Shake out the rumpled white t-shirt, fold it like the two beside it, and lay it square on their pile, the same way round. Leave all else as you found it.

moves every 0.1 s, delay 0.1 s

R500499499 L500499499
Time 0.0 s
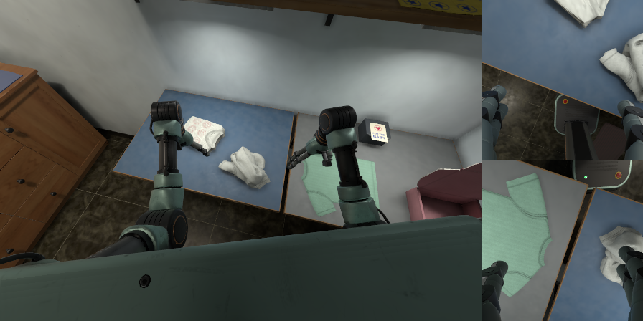C560 R565655338500600500401500489126t500425646i512574647m488574647e578623264 L447658346500600500599500511126t500575645i512426647m488426647e453617269

B502502495
B508507482
R499499499 B516514464
B524520449
B529524438
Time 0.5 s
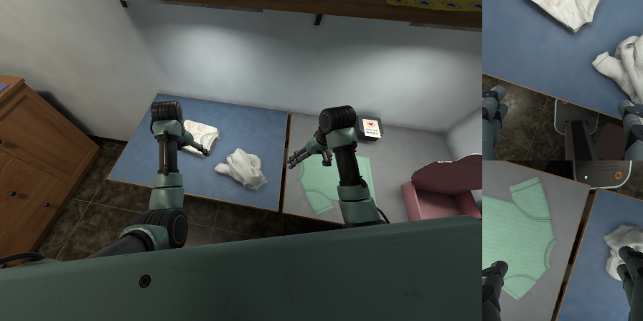C560 R564655339500600500401500489126t500425646i512574647m488574647e576623266 L446658347500600500599500511126t500575645i512426647m488426647e452617271

B532526432
B531525432
B528523438
B522518451
B515513465
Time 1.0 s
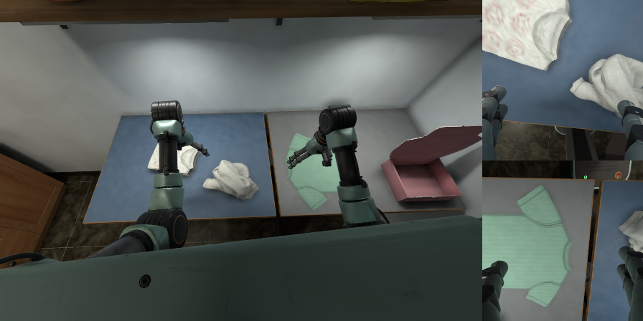C560 R565655338500600500401500489126t500425646i512574647m488574647e579623263 L447659346500600500599500511126t500575645i512426647m488426647e454617268

B507506483
hold
hold
hold
hold
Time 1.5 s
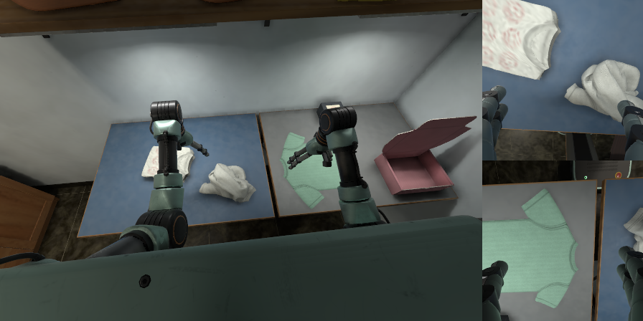C560 R565655338500600500401500489126t500425646i512574647m488574647e578623264 L447658347500600500599500511126t500575645i512426647m488426647e453617269

hold
hold
L499498500
hold
hold
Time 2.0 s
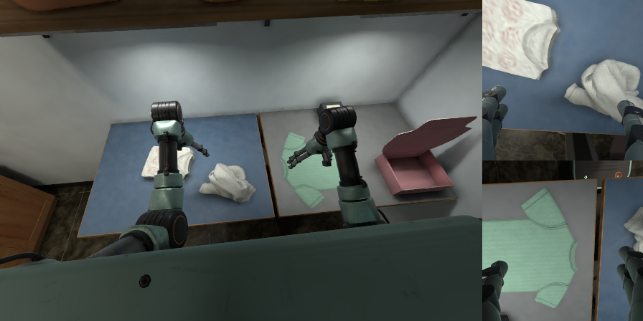C560 R565655338500600500401500489126t500425646i512574647m488574647e578623264 L447659346500600500599500511126t500575645i512426647m488426647e453617269

hold
R497501499500501500500t500507500i500493500m500493500 L500500499500501500500t500492500i500508500m500508500
R494502498500502500500t500512500i500488500m500488500 L500500499t500488500i500512500m500512500
R494501498500502500500t500511500i500489500m500489500 L500499498500501500500t500489500i500511500m500511500
Rt500509499i500490499m500490499 L500499498t500491500i500511500m500511500
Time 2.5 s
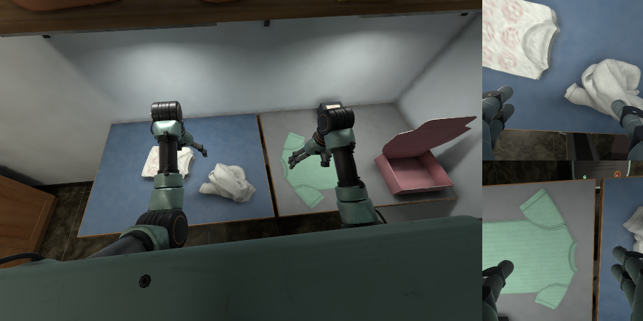C560 R563656338500600500400500491110t500436646i512562647m488562647e576623263 L447659346500600500599501510110t500564646i512437647m488437647e453617269

Rt500507500i500489500m500489500 Lt500493500i500511500m500511500
Rt500506500i500489500m500489500 Lt500494500i500511500m500511500
Rt500506500i500488500m500488500 Lt500494500i500511500m500511500
Rt500506500i500489500m500489500 Lt500494500i500511500m500511500
Rt500507500i500489500m500489500 L499499499t500493500i500511500m500511500
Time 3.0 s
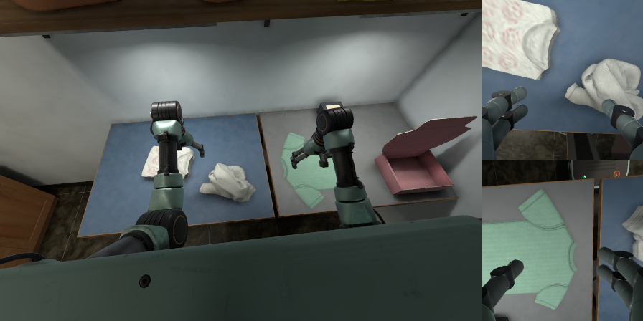C560 R563656338500600500400500491083t500446646i512546647m488546647e576623264 L447659346500600500599500510083t500554646i512454647m488454647e453617269

Rt500508500i500488500m500488500 Lt500492500i500511500m500511500
Rt500509500i500495500m500495500 L499499499t500491500i500510500m500510500
Rt500509500i500495500m500495500 Lt500491500i500505500m500505500
Rt500509500i500496500m500496500 Lt500491500i500504500m500504500
Ri500499500m500499500 Lt500490500
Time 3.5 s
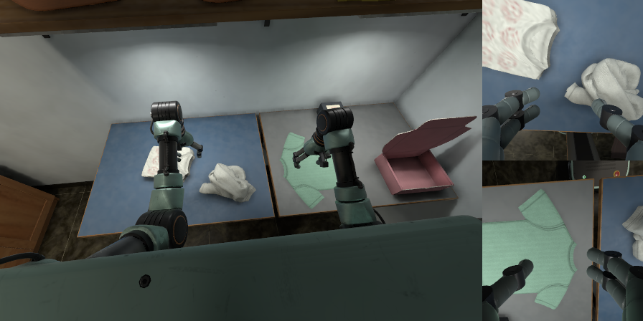C560 R563656338500600500400500491059t500459646i512535647m488535647e576623264 L447659346500600499600500510058t500541646i512466647m488466647e453617269

Rt500507499i500492499m500492499 Lt500496499i500505499m500505499
Rt500502500i500499500m500499500 Lt500488498i500511498m500511498
R499500499t500505499i500496499m500496499 L496500499500501501500t500498500i500499500m500499500
R497502498500501501500t500502500i500502500m500502500 L485503497500503502500
R494503498500503501500 L477506494500506503500
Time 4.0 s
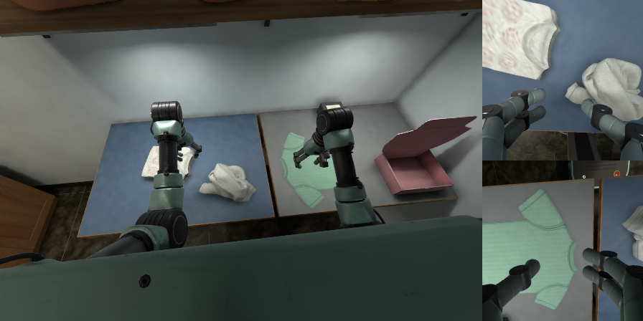C560 R563656338499600500400499491048t500466645i512531646m488531646e575623263 L445659346499600499600501508046t500533646i512469646m488469646e452617269

R492504498500504502500 L479507493500509502500
R491505498500504502500 L489507494500511500500
R491507498500504502500 L496508494500512498500
R492507498500504502500 L500508493500513498500
R491508497499504502500 L501508493500514497500
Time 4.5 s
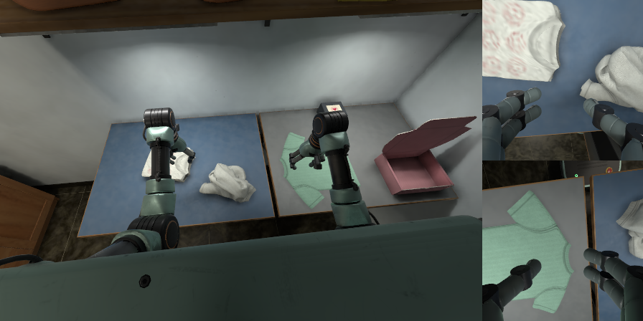C560 R559659338496600500400496498050t500466645i512533646m488533646e573624263 L440663343498600499600501491050t500534646i512467647m488467647e448619266

R490507497499505503500 L503508493501515497500
R488508497500505503500 L504509493501516496500
R488508497500505503500 L506509492501517496500
R488508497499506503500 L506509492501517496500
R488508497499506503500 L507509491502517496500
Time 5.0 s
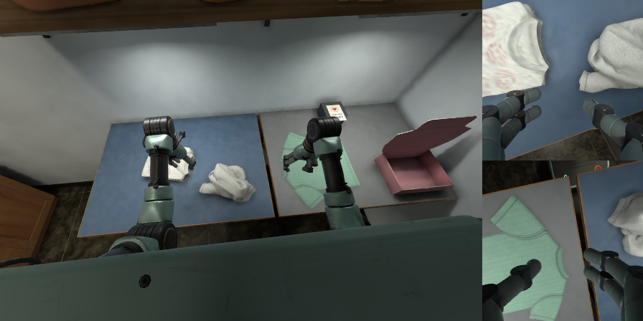C560 R553664336491600499401491508050t500466645i512533646m488533646e569625261 L442669340505600500592495461050t500534646i512467647m488467647e447621261

R487509497500506503500 L508509491502518495500
R487509496500506503500 L509509491502519495500
R486509496499506503500 L509508491503519495500
R487509496499506503500 L509508491503518495500
R486509496499506503500 L510509490503518495500
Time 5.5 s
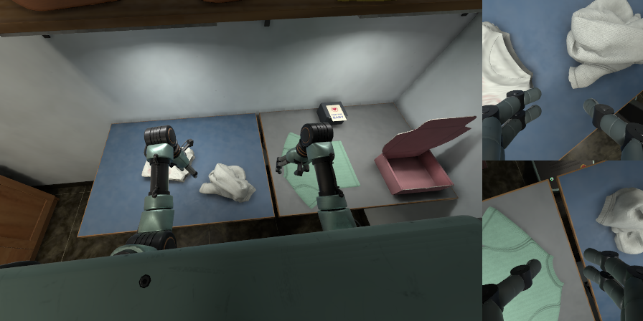C560 R546669335486599498403486519050t500466645i512533646m488533646e564626258 L447673336514599501573491433050t500534646i512467647m488467647e447623256

R486509496499507503500 L510509491503519495500
R485508496499507503500 L511508490504519495500
R485508495499507503500 L511507490505519495500
R486508495498506503500 L511507490505518495500
R486508495498506503500 L510506491505517494500
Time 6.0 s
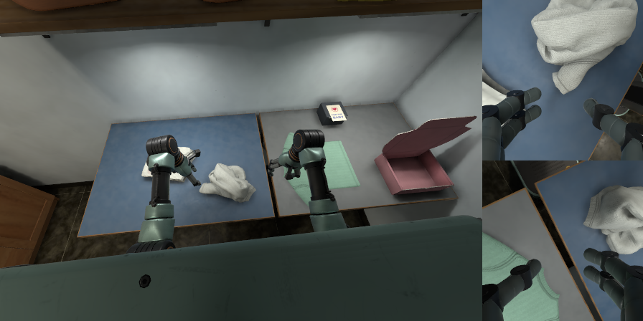C560 R539674333481598498406482530050t500466645i512533646m488533646e560626256 L452678332522597502549491413050t500534646i512467647m488467647e448624252

R486507496499506503500 L510505490505517495500
R485508495499506503500 L510505491505517495500
R486507495498506503500 L511505491506516495500
R487506495498506503500 L511505490506516495500
R487506495499506503500 L511504490506515495500
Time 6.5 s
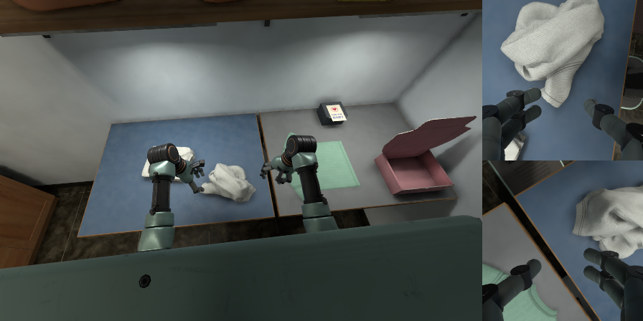C560 R531678331475597497412478541050t500466645i512533646m488533646e555627254 L459681327533594503517498401050t500534646i512467647m488467647e448626246

R487506495499505502500 L510503492506514496500
R488506495498505502500 L509503492506514496500
R488505496498505502500 L509503492506513496500
R489505496499505502500 L509503492505512496500
R489504495499504502500 L509501493506511496500
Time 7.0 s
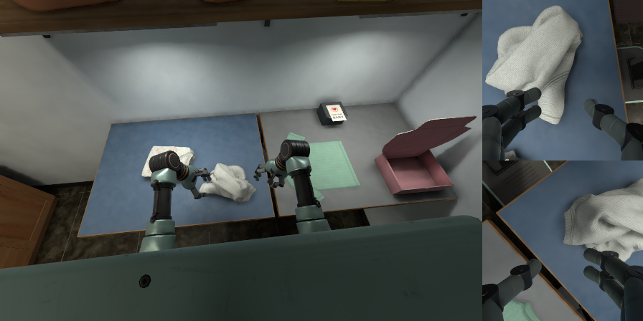C560 R524682329471596497417476550050t500466645i512533646m488533646e550627252 L464683323540591504492508401050t500534646i512467647m488467647e449626242

R490503495499504502500 L508501494505510497500
R491503496499504502500 L508501494505509497500
R492503497499504501500 L508501494505508497500
R493502497499503501500 L507500495504507497500
hold
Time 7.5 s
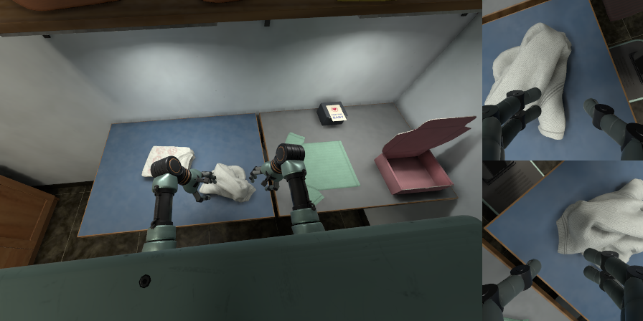C560 R520684328468595497421475556050t500466645i512533646m488533646e547626251 L468684321546589505478517404050t500534646i512467647m488467647e450626239

hold
hold
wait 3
L499499500
hold
hold
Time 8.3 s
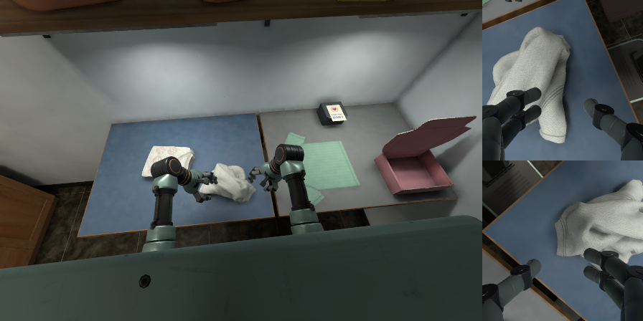C560 R520684328468595497421475556050t500466645i512533646m488533646e547626250 L468684321546588505477517404050t500534646i512467647m488467647e450626239

hold
L501501499502500500500t500494500i500505500m500505500
L502504499504501500500
L504506498506501500500t500494500i500505500m500505500
L504507498507501500500t500495500i500505500m500505500
L504508499507501500500t500496499i500502500m500502500
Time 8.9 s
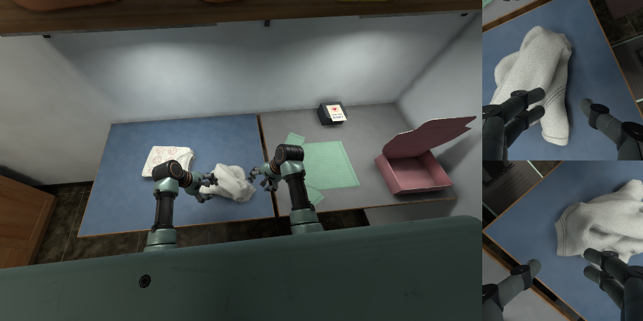C560 R520684328468595497421475556050t500466645i512533646m488533646e547626250 L469686321547588511476524406037t500527646i512473647m488473647e451627236

L504509499507502500500t500489497i500508498m500508498
L504510499508502500500t500497499i500502499m500502499
L504510499508502500500t500502500i500501500m500501500
L504509499508501500500t500505501
L503508499507501500500
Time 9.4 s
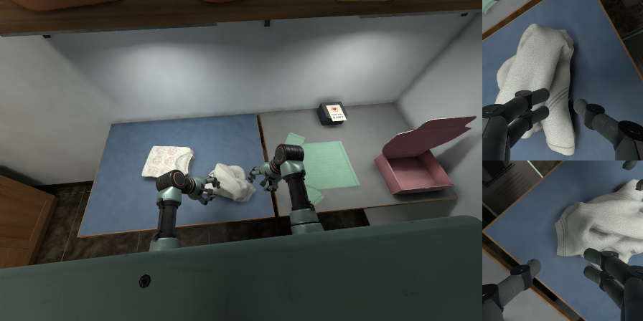C560 R520684328468595497421475556050t500466645i512533646m488533646e547626250 L471691321547586521473536411030t500524645i512476646m488476646e452626231

L503507498506501500500
L502506499505501500500
L503506500
L503506501
L504506502
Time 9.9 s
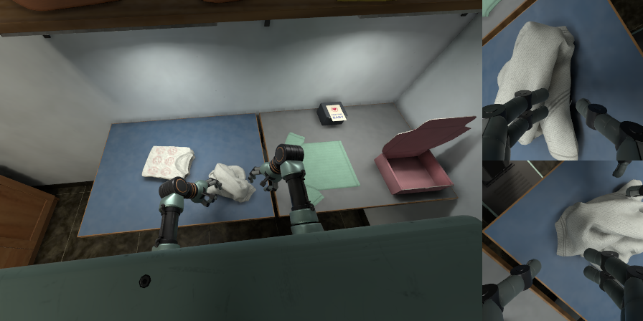C560 R520684328468595497421475556050t500466645i512533646m488533646e547626251 L473695322547584526472542414032t500525645i512476646m488476646e453626230

L505507502
L506508502
L506509502
L506508502
L505508502
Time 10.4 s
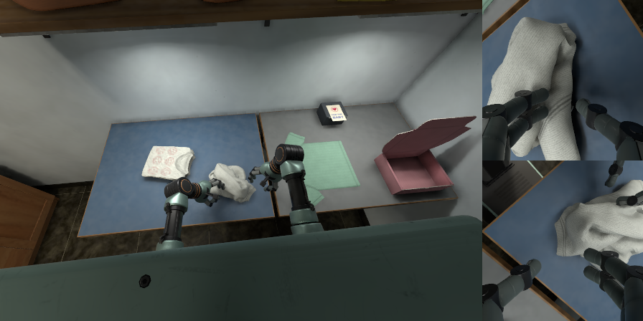C560 R520684328468595497421475556050t500466645i512533646m488533646e547626251 L476700323547584526472542414032t500525645i512476646m488476646e454626232

L504507501
L503505501
L502503500
hold
hold
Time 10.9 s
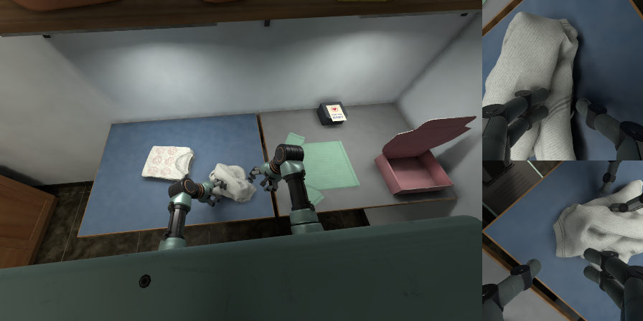C560 R520684328468595497421475556050t500466645i512533646m488533646e547626251 L477702324547584526472542414032t500525645i512476646m488476646e454626234

hold
Lt500499500i500501500m500501500
Lt500490497i500507498m500507498
Lt500498500i500501500m500501500
Lt500490497i500508498m500508498
Lt500503502i500500501m500500501
Lt500496499i500504499m500504499
Lt500487495i500510497m500510497
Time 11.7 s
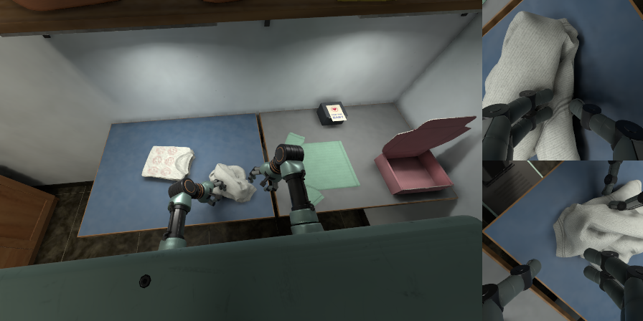C560 R520684328468595497421475556050t500466645i512533646m488533646e547626250 L477703324547584526472542414020t500518644i512481645m488481645e454626234

Lt500477490i500517494m500517494
Lt500483492
Lt500494499i500507499m500508499
Lt500496499i500505499m500506499
Lt500496499i500505499
Lt500488495i500511496m500512496
hold
Lt500486493i500513495m500514494
Lt500484491i500515493m500515493
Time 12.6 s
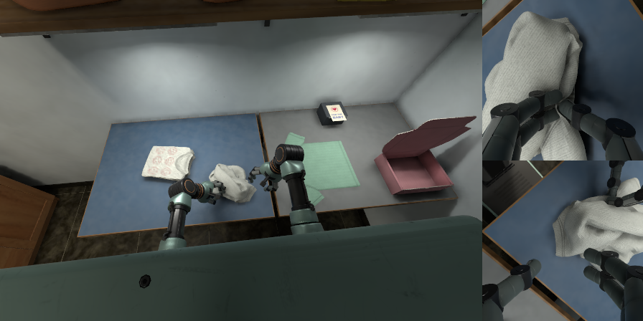C560 R520684328468595497421475556050t500466645i512533646m488533646e547626251 L477703324547584526472542414000t500505641i512492644m488492644e454626234

Lm500515493
Lt500484491m500515493
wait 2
Lt500484491
L500498499
L500494500501500499500i500515493
L500489500
L500485500502500499500
L500483500502500499500m500515493
L499480500503500499500
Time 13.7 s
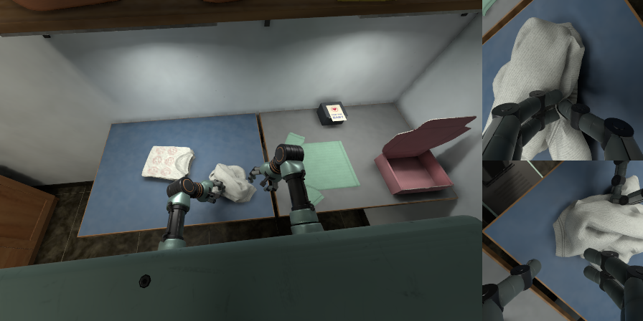C560 R520684328468595497421475556050t500466645i512533646m488533646e547626250 L477699324548583527472544414000t500504642i512492645m488492644e455626232

L499478500503501499500
L499476501503501499500
L498474502503500499500m500515493
L498473502503500499500t500483491
L498472502503500498500
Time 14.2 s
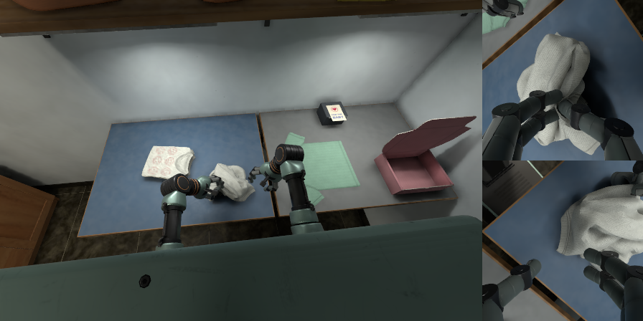C560 R520684328468595497421475556050t500466645i512533646m488533646e547626251 L476687325550581531473549417000t500504642i512492645m488492645e456626229

L498470503503500498500i500516493
L496468504504500498500t500483490m500516492
L496469504504501499500i500517492
L496468504504501499500
L497467505504500498500
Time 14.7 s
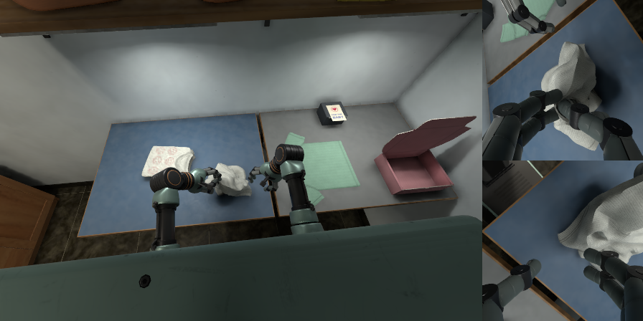C560 R520684328468595497421475556050t500466645i512533646m488533646e547626251 L474671327552578536473555421000t500504642i512492645m488492645e456626227

L496466505504500498500
L496465505504500498500
L496465506504500498500
L496466506504501498500
L495465506504501498500
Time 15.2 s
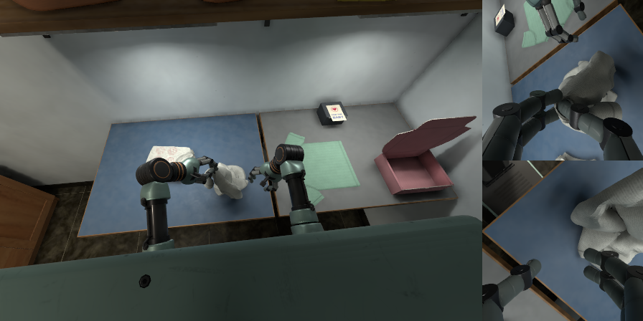C560 R520684328468595497421475556050t500466645i512533646m488533646e547626251 L472653331554573542475561425000t500504642i512492645m488492645e453626230

L496466506504500498500
L496466506505500498500
L496467506505500498500
L496467506504500499500
L496468506503500499500
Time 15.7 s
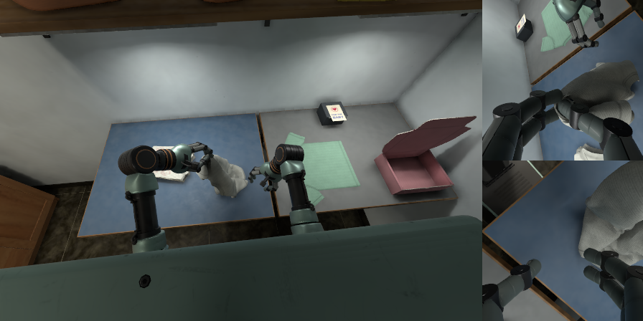C560 R520684328468595497421475556050t500466645i512533646m488533646e547626250 L470636334557568547477567430000t500504642i512492645m488492645e449627235

L496468506504501498500
L497470505504501498500
L497472504504500498500
L498472504503500499500
L498474503503500499500
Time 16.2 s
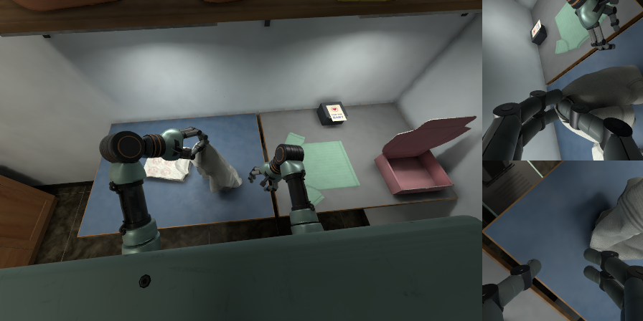C560 R520684328468595497421475556050t500466645i512533646m488533646e548626250 L468621338558563551479572434000t500504642i512492645m488492645e444626243

L498476503503500499500
L498478503503500499500
L499480503502500499500
L499482502502501499500
L499485501502501499500
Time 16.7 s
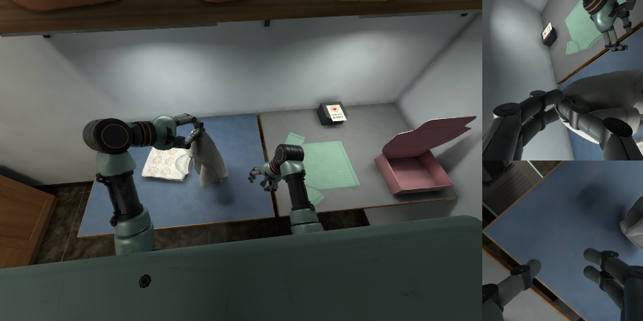C560 R520684328468595497421475556050t500466645i512533646m488533646e548626250 L468609340559560553480575437000t500504642i512492645m488492645e440625249

L499487500502500499500
L500492499
hold
L501499499
hold
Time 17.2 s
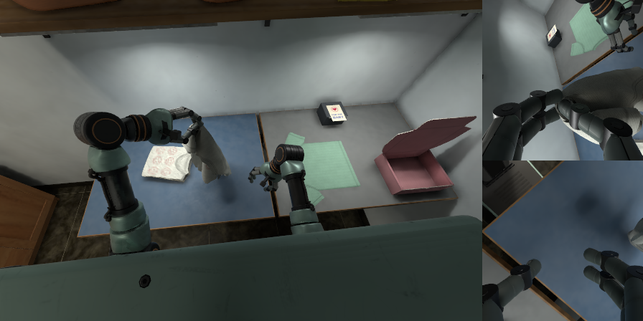C560 R520684328468595497421475556050t500466645i512533646m488533646e547626250 L467605340560559554480577439000t500504642i512492645m488492645e438625251

hold
hold
hold
hold
hold
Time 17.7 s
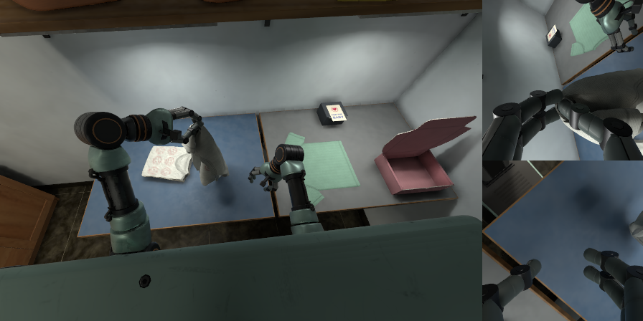C560 R520684328468595497421475556050t500466645i512533646m488533646e547626250 L467605340560559554480577439000t500504642i512492645m488492645e438625251

hold
hold
hold
hold
hold
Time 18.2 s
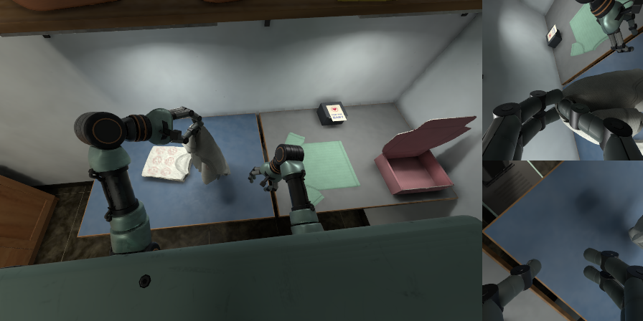C560 R520684328468595497421475556050t500466645i512533646m488533646e547626250 L467605340560559554480577439000t500504642i512492645m488492645e438625251

hold
hold
hold
hold
hold
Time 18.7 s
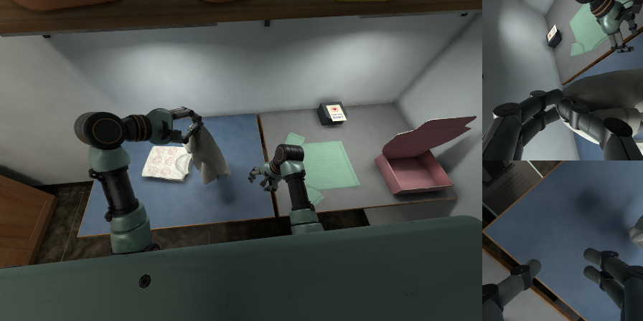C560 R520684328468595497421475556050t500466645i512533646m488533646e547626250 L467605340560559554480577439000t500504642i512492645m488492645e438625251

hold
hold
hold
hold
hold
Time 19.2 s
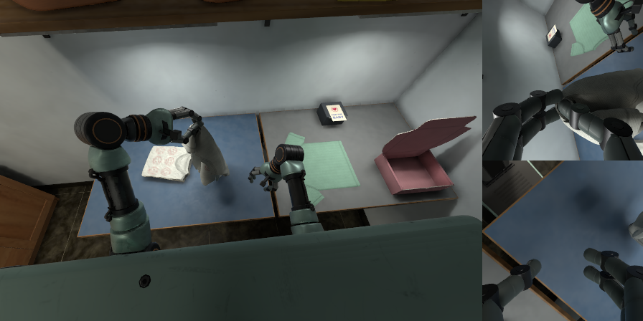C560 R520684328468595497421475556050t500466645i512533646m488533646e547626250 L467605340560559554480577439000t500504642i512492645m488492645e438625251

hold
hold
hold
hold
hold
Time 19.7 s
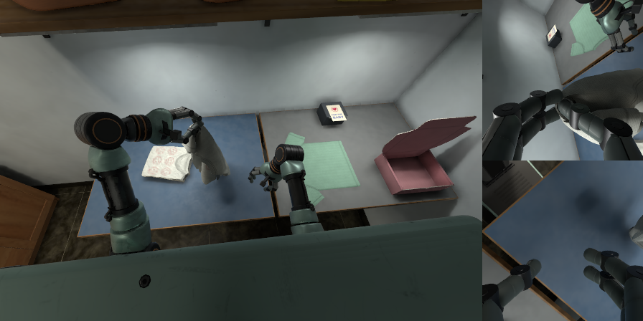C560 R520684328468595497421475556050t500466645i512533646m488533646e547626250 L467605340560559554480577439000t500504642i512492645m488492645e438625251

hold
hold
L497459516513500496500
L495426530524500492500
L495438524520500494500
L498484504505500498500
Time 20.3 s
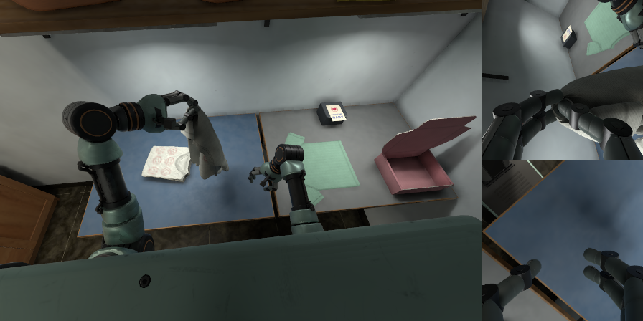C560 R520684328468595497421475556050t500466645i512533646m488533646e547626251 L466587348563543564485588456000t500504642i512492645m488492645e430622260

L504549467486500504500
L508597437472500509500
L508581444476500508500
L504527478491500503500
L497457528512500497500
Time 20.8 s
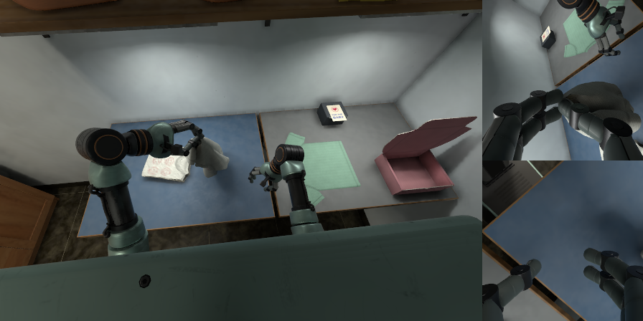C560 R520683328468595497421475556050t500466645i512533646m488533646e547626251 L468613331559563551479573435000t500504642i512492645m488492645e440627241

L492405563527500491500
L492412555525500492500
L496462522511500496500
L504534474491500503500t500483490
L509590437474500509500
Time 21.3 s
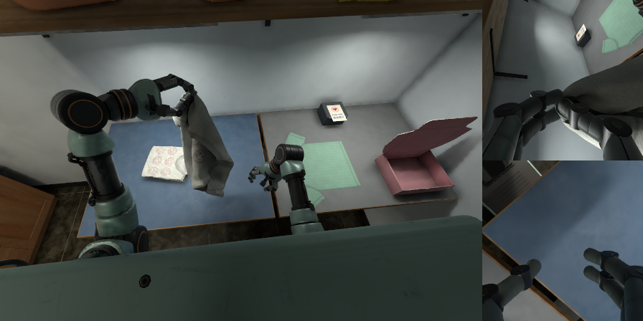C561 R520684327468595496421475556050t500466645i512533646m488533646e548626249 L466586348564542565485589456000t500503642i512493645m488493645e432623255

L508588439474500508500
L504540470m500516492
L498472519508500498500
L493412560526500492500
L492406560526500491500
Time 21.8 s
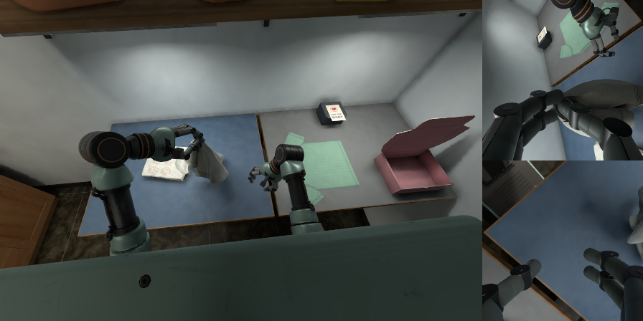C560 R519684328468595497421475556050t500466645i512533646m488533646e547626252 L467604338561555557481580443000t500503642i512493645m488493645e434625253

L496448529514500495500
L502519483495500502500
L508583442477500508500
R501498496 L508592436473500509500
L505551463484500505500
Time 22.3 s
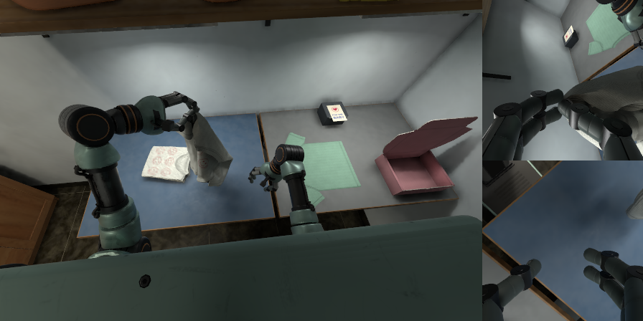C560 R520684327468595497421475556050t500466645i512533646m488533646e548626250 L467606336560557555481578440000t500503642i512493645m488493645e439627242

L500508501497500501500
L496480532504500498500
L495475535506500498500
L497484519
hold
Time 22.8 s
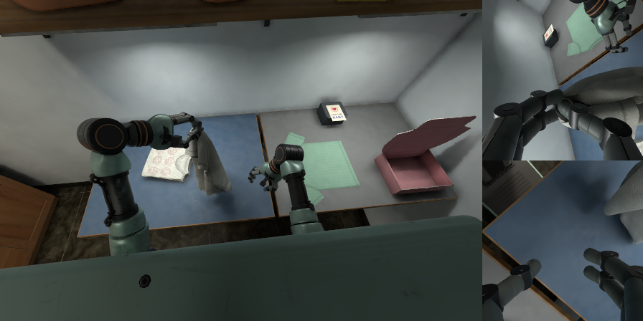C560 R520684328468595497421475556050t500466645i512533646m488533646e548626250 L467607340560559554480576439000t500503642i512493645m488493645e437625249

hold
hold
hold
hold
L500500502
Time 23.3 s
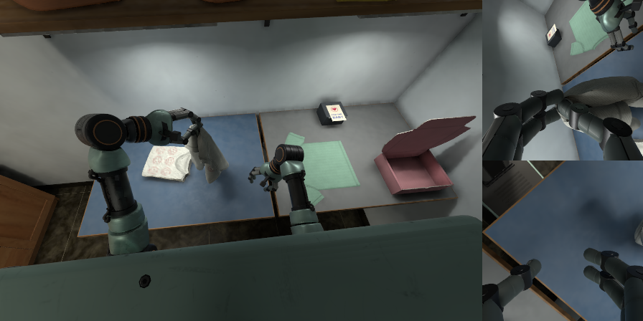C560 R519684328468595497421475556050t500466645i512533646m488533646e547626251 L466606341560559554480577439000t500503642i512493645m488493645e437625250

hold
L501499499
hold
hold
hold
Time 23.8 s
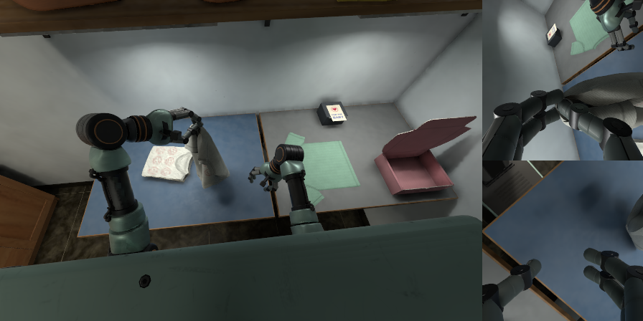C560 R520684328468595497421475556050t500466645i512533646m488533646e547626250 L467607341560559554480577439000t500503642i512493645m488493645e437625250

hold
hold
hold
hold
hold
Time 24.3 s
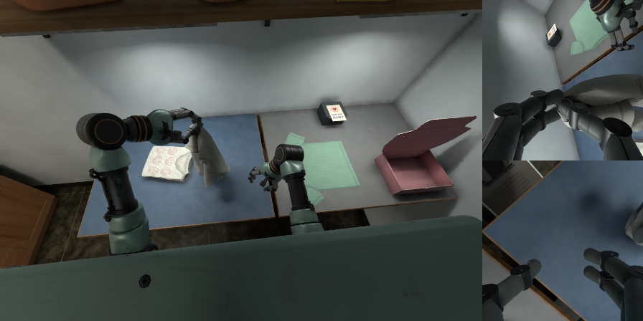C560 R520684328468595497421475556050t500466645i512533646m488533646e547626250 L467607341560559554480577439000t500503642i512493645m488493645e437625250

hold
hold
hold
hold
hold
